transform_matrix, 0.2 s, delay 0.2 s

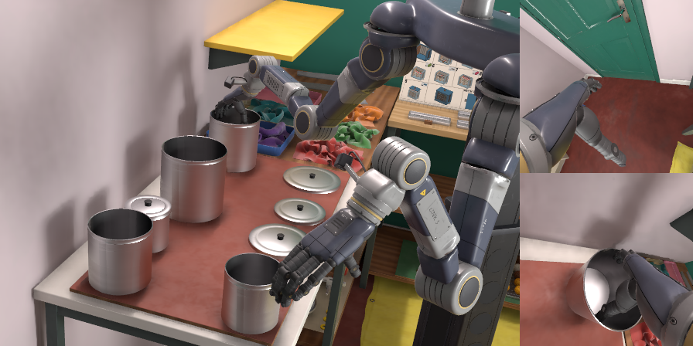R 248 -765 145, -3 8 -100, 35 -93 -8, 96, tips 4 -5 121, 20 127 108, 4 127 111, -12 130 105, -31 125 83. L 455 302 301, 0 -1 -100, -98 -19 0, 96, tips 15 29 113, 21 -123 113, 4 -123 114, -13 -124 111, -29 -119 91. Base. Camera 896 1106 910, -34 -84 -42, -94 33 9
right matrix: 0.937 0.348 -0.034 0.248 0.350 -0.934 0.078 -0.765 -0.004 -0.085 -0.996 0.145; gripper: 0.096; thumb: 0.004 -0.005 0.121; index: 0.020 0.127 0.108; middle: 0.004 0.127 0.111; ring: -0.012 0.130 0.105; little: -0.031 0.125 0.083
left matrix: 0.187 -0.982 0.000 0.455 -0.982 -0.187 -0.006 0.302 0.006 0.001 -1.000 0.301; gripper: 0.096; thumb: 0.015 0.029 0.113; index: 0.021 -0.123 0.113; middle: 0.004 -0.123 0.114; ring: -0.013 -0.124 0.111; little: -0.029 -0.119 0.091
base: 0.000 0.000 0.000

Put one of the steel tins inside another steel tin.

right matrix: 0.937 0.347 -0.036 0.248 0.349 -0.932 0.094 -0.765 -0.001 -0.101 -0.995 0.138; thumb: 0.029 -0.056 0.077; index: 0.028 0.148 0.091; middle: 0.000 0.154 0.087; ring: -0.012 0.137 0.100; little: -0.030 0.124 0.085
left matrix: 0.187 -0.982 -0.001 0.456 -0.982 -0.187 -0.005 0.301 0.004 0.002 -1.000 0.301; thumb: 0.014 0.030 0.113; ring: -0.012 -0.123 0.111; little: -0.029 -0.120 0.089
